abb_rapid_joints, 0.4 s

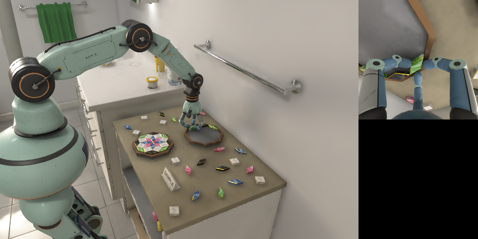R joints -7 67 67 -2 42 -103, 615 81 21, 0 -1 -100, -36 93 -1, 26, tips 0 -24 133, 16 10 132, -17 9 131. Torso joints 319. Base. Camera 73 -918 732, 37 78 -51, 90 -43 -1
MoveAbsJ [-7.5,66.8,66.7,-1.5,42.2,-102.6], vmax, fine, tool0;
g_MoveTo 25.5;
Set_thumb [0.0,-24.2,132.9];
Set_index [16.4,9.7,132.0];
Set_middle [-16.7,9.0,131.5];
Set_torso [318.7];
Set_base [0.0,0.0,0.0];

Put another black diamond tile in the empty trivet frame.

MoveAbsJ [-6.1,63.7,70.6,-1.4,41.4,-99.7], vmax, fine, tool0;
g_MoveTo 32.4;
Set_thumb [0.0,-24.5,132.6];
Set_index [20.8,12.4,132.1];
Set_middle [-20.5,11.8,132.5];
Set_base [-0.1,0.0,0.0];
